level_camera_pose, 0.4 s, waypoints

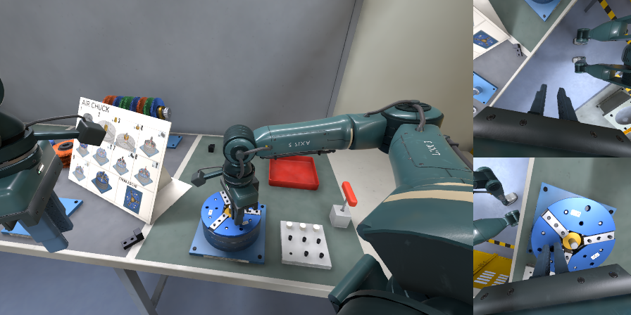R 1 424 356, -2 100 -1, -38 1 92, 9. L -248 258 188, 0 100 0, 37 0 -93, 22. Base. Head -37 34. Camera 517, 0 57 82, 100 0 0
R500606339498600499462501592009 L438564297500600500537500407022 B500500500 E500500

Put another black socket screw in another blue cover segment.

R500605339498600499462501592019 L438564297499600500537500407022 E502500
